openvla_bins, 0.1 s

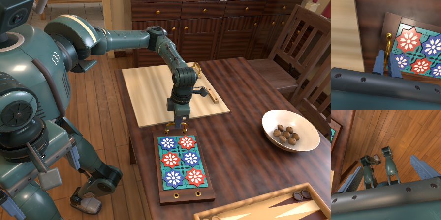R -217 141 428, -8 73 68, -54 55 -64, 110. L 44 50 864, -8 73 68, 12 69 -72, 10. Base. Camera 701, 8 -73 -68

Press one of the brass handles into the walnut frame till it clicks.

128 128 128 128 128 128 255 128 130 129 128 128 128 0 128 128 128
